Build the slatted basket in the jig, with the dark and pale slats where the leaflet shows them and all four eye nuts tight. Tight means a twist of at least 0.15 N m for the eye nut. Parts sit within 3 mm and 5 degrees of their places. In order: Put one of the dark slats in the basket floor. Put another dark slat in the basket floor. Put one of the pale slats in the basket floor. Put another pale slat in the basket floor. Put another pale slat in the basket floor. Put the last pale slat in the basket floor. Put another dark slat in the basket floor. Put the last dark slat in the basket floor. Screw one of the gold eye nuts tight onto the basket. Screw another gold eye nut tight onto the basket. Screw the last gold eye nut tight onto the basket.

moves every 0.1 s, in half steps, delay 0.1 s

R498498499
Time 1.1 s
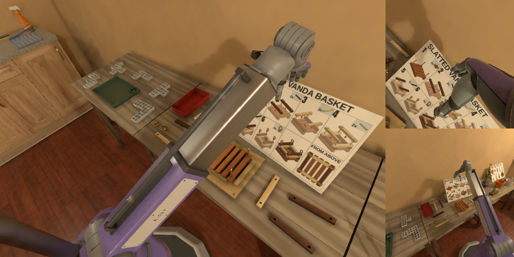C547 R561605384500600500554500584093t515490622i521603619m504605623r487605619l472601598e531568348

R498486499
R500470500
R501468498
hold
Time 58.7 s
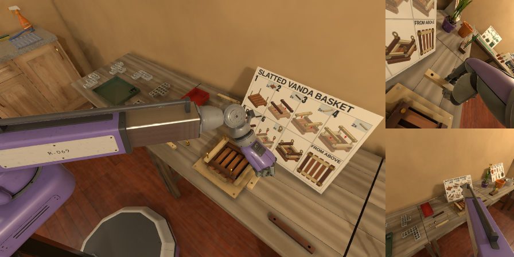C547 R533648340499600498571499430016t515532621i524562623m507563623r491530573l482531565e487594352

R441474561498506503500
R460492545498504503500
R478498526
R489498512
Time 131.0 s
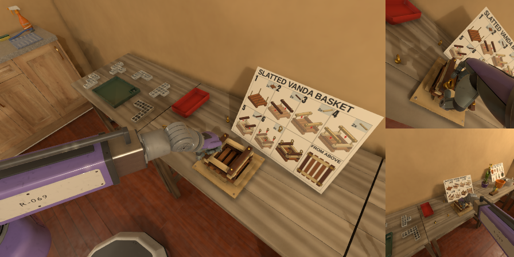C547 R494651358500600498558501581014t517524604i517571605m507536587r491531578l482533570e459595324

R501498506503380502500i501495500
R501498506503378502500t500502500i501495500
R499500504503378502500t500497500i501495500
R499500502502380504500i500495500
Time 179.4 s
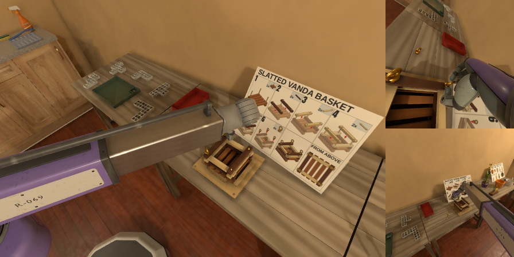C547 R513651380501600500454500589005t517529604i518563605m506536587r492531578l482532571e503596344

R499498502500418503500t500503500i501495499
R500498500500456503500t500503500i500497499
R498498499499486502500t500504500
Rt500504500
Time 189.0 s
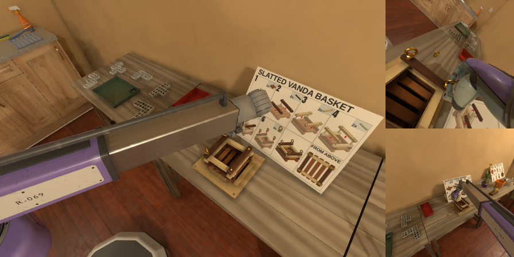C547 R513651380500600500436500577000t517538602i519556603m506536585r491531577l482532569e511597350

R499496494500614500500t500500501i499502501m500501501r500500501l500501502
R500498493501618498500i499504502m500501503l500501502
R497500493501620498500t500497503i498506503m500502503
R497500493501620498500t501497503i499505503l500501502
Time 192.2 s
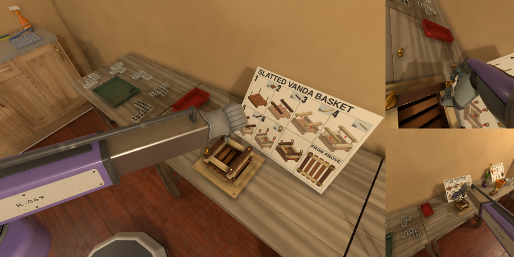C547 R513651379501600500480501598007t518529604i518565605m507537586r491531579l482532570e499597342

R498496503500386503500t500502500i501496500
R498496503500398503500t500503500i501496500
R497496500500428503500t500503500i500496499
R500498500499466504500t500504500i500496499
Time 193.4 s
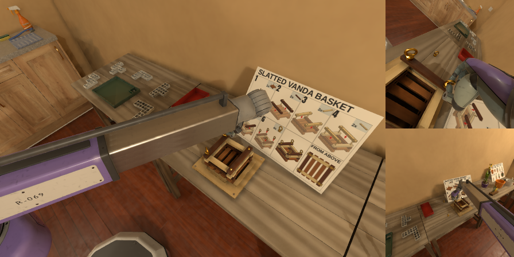C547 R513651380500600500432500573000t518537603i519557603m507537586r491531578l482532570e514597353

R499498494501614498500t500501501
R497498493501620498500r500500501
R497500493501620498500
R496500495501620498500
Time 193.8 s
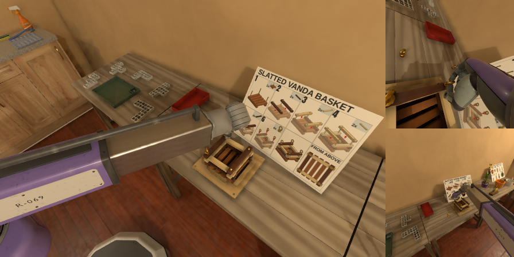C547 R513651379499600499508501600000t516539603i519558604m506537587r492531578l482532570e496596342

R496500495500618497500
R495500496500610497500t502498502r500500499
R495498496501604496500
R496498499500602497500t502498503
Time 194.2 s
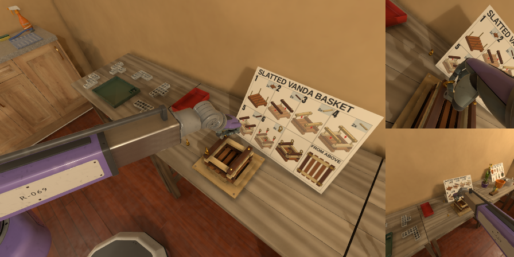C547 R512651378498600500579502561000t517539603i519558604m506537587r492531578l482532571e475596344

R496500499500602497500
R496500499497608498500t501498502
R494500501497614498500
R496500502497618498500t501497502i499499500
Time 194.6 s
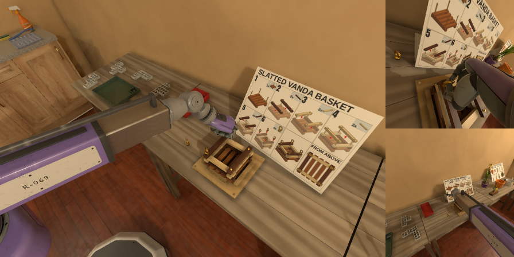C547 R512651378499600501598501479000t517539604i519558604m506537587r492531578l482532571e465596364

R498500503498622499500
R498500503497616500500
R498500503497604500500
R500500503497562500500t502494503i499503500
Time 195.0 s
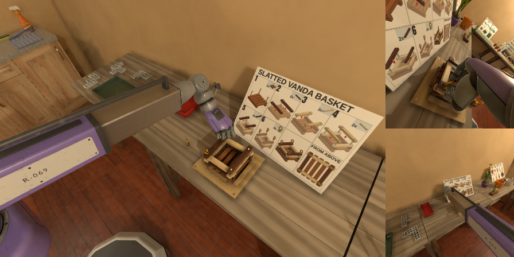C547 R511651378500600501558501418000t517538604i519558604m506537587r492531578l482532571e472596379

R502500501497490500500t502490503i498507501
R501500498499428502500t501486502i497511501
R501502496499396502500t501485501i498511501
R501500496500384500500t499492499i499508500
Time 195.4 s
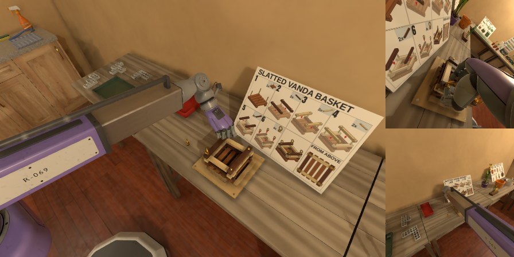C547 R511651379499600501570501429010t518527606i518567605m506537587r492531578l482532571e473597381

R502498497501378498500t499498498
R502498497501380498500t499502498
R501498498502388497500
R503498500504392498500
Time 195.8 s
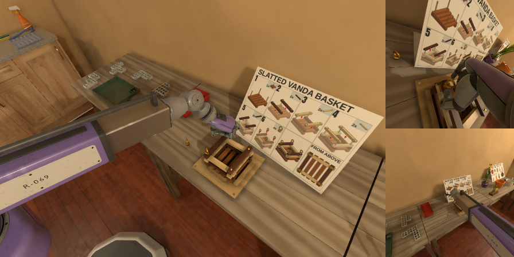C547 R512652379499600499598501518016t517523604i517572605m506537587r492531578l482532571e466596356

R504496498503398500500
R504496498503400500500i500499500
R503496500503394500500t500504500i500496500
R502498501503386500500t500505500i500495500
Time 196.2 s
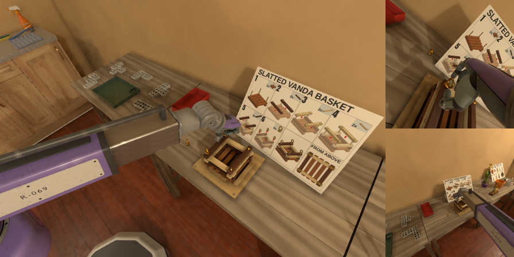C547 R513651378500600498560501580015t517524604i517571605m506537587r492531578l482532571e478596343

R500498503504382501500i500495500
R501498506503378502500i501495500
R500496503503378502500t501502500i501495499
R500496503500378503500i501495499
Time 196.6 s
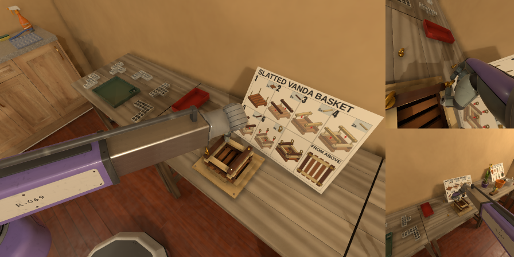C547 R513651379501600499488501599008t517528604i518566605m506537587r492531578l482532571e494597341

R499496502500388503500t500503500i500495499
R497498500500400503500t499503500i500495499
R498498499500432503500t500503500i501495499
Rt500503500
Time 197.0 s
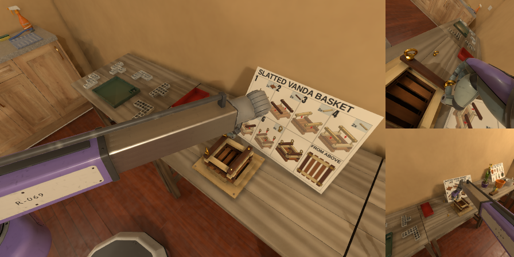C547 R513651380501600501423500563002t517532604i519560604m506537587r492531578l482532571e513597352

R498496499499492502500t500504500
Rt500504500
R500498500500502500500t500504500
R501500498500522500500t500504500i500497499
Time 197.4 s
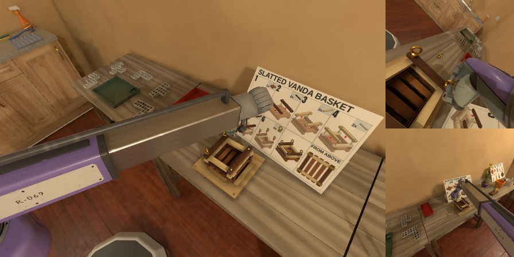C547 R513651380500600500418500557000t517536604i519557604m506537587r492531578l482532571e515597356

R500500497500552500500t500504500i500496499
R500498497500576500500i500496499
R500498497500588500500i500501500
R501498496500596500500t501504496i501496497m500499499r500500498l501500499
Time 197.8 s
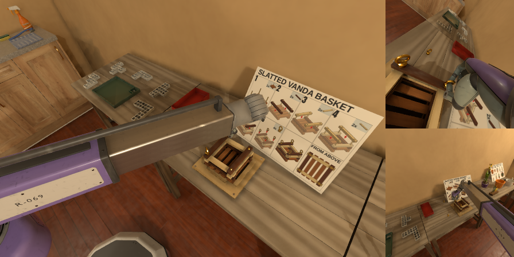C547 R513651380500600500448500586000t517539605i519556604m506536587r492531578l482532571e510597349

R499500494501598498500t502511491i502490493m501498496r500499496l501500497
R498500496501598498500t503517487i503484488l502499496
R498498496501596498500t503514490i503486489m501498496r500499496l502499496
R498496496501590498500t503512493i502489493m500498496r500499496l502499496
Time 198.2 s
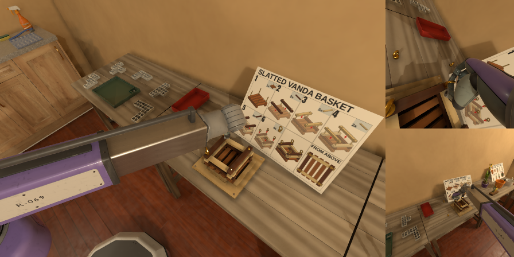C547 R513652379499600500517501599000t517543601i521551600m507535583r492531575l483531567e493597341

R496496495500580497500t503512493m500498496r500499496l501499496
R497496498500554497500t503509495i502492495m500499496r500499496l501500497
Rt502507497i501494496m500499496r500499496
R498498499501506498500t502505498i501495497m500500497r500500496l500501499
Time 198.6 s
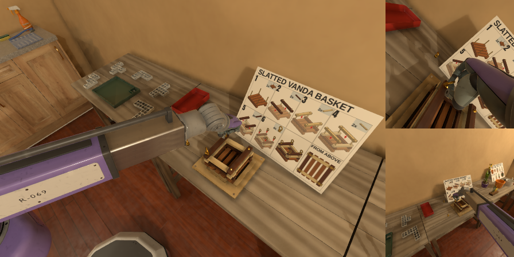C547 R513651379499600500561500579000t516543602i520551602m507533579r492529571l484530562e478596342

Rt502502499i501497498m500501499r500500498l500501501
Rt501502499m500501502r500501500l500501503
Rm500501503r500500501
hold
Rt502503498m500500499r500500498l500500501
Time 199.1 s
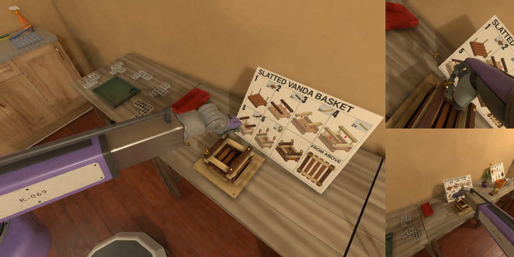C547 R513651379500600501562500579000t517544602i521551602m507534579r492530571l483531563e477596342

Rt502504498i500496497m500500497r500500497l501500499
Rm500499496r500499496l501500498
Rm500499496r500499496l501500498
Rt501502499i499498498m500500499r499500497
Rm500500501r499500499l500500502
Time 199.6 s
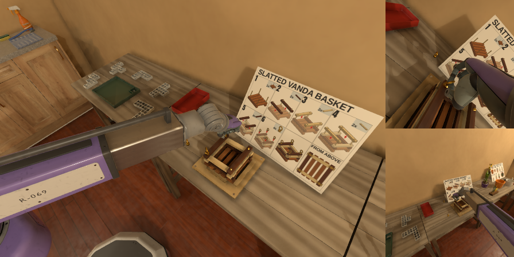C547 R513651379500600501562500579000t517544602i521551602m507533575r492529568l483531561e477597342

R498500499500510500500m500501503r499501501
R498500499500538500500
R497500498500568500500l501500502
R496502499498586499500t502503499i501496498r500500499
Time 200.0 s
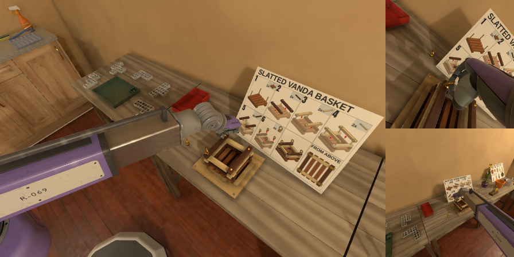C547 R512651379500600500575500566000t516544602i520551602m507534577r492530570l482531562e474596344

R496502499498596499500t502504498i501496497
R494502501500600500500i501495497
R496500502498604499500t504505498
R499500502498606499500t504505498i501495497
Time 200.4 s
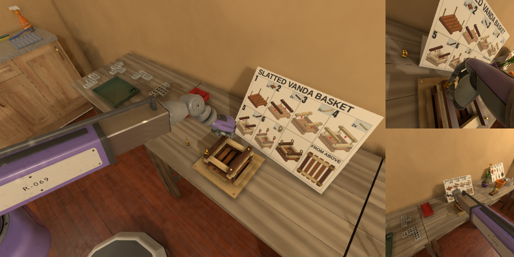C547 R512651379499600501600501502000t514544602i521551601m507534578r492530570l483531562e466596356

R499500502498604499500t504506497i501494496
R497500500497594500500
R497500500497578500500t506507496i502493495m500500499l501500500
R497498500497548500500r500500498
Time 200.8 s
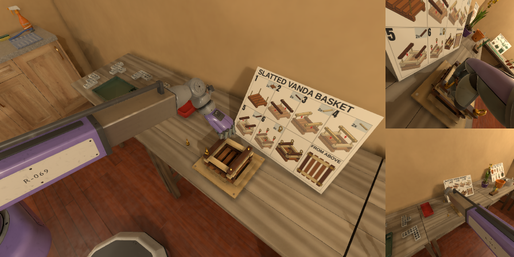C547 R511652379500600501577501437000t512545601i520550601m507534578r492530570l483531562e468597375

R497498500t506506498i501495496
Rt507505499
Rt507503500i501497498m500500501
R498498499500494500500t505502501i500498499r500500499l500500502
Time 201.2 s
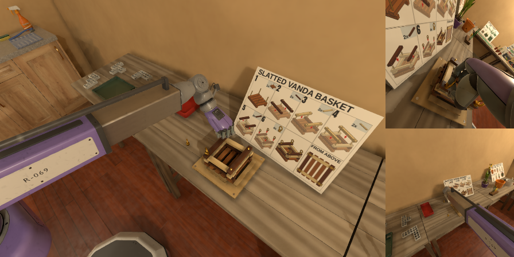C547 R511652379500600500568500427000t512546600i521549601m507534577r492530570l483531562e472597380

R500498497500464500500t504497502i499503500m500501503r500500502
R500498497501432498500t504491503i498511503m500500506r499500505l500501504
R501498496501416498500t504487503i498515504m499501506r499500506l500501505
R501498496501410498500t504486503i498515504m499502507l500501505
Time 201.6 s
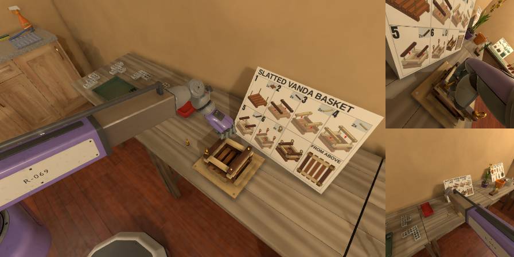C547 R511651379500600500592500461000t514539602i519557602m507534582r491530574l482531566e466597370

R502500497502410501500t505488503i498513503m500501503r500501503l500501504
R501500498503422500500t504495501i499501500m500501503
R501498498502454497500t501498500i499500500m500501502r500501501l500501502
R500498497501484498500t500497499i500502500l500501502
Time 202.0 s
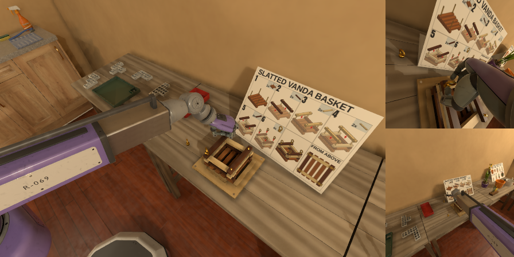C547 R512652378500600500599500511007t518529604i518566605m506535586r491531578l482532569e465597358

Rt499497500
hold
Rl500500501
R500496497
R500488497
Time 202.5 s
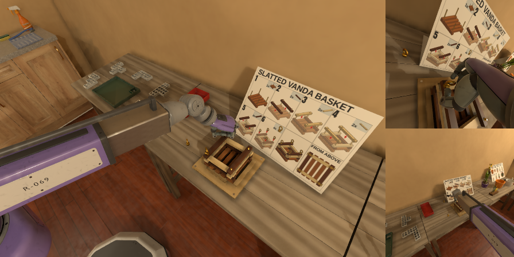C547 R512652378500600500599500514011t518526604i518569605m506536587r491531578l482533570e465597356

R498482503
R490482525500498500500
R479488546i500499500
R464494563
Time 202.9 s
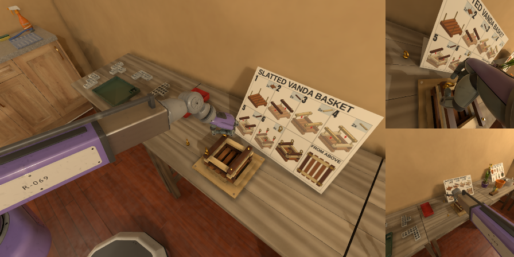C547 R511649381500600500599500514011t517526604i518569605m506536587r491531578l482532570e465594358

R446500567t500501500
R427510553
R415520530
R410526502500498500500
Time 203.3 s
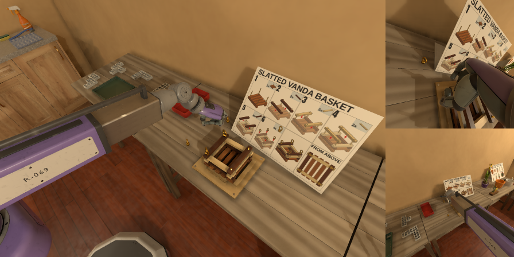C547 R498650394500600500599500514010t518527604i518569605m506536587r491531578l482532570e451596369

R413530484
R413534477
R420536477
R438528483
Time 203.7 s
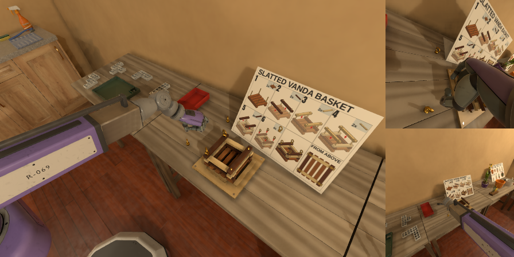C547 R479657391501600500599499515010t518527604i518568605m506536587r491531578l482532570e434602364

R458520490
R477510494
R491504496
hold
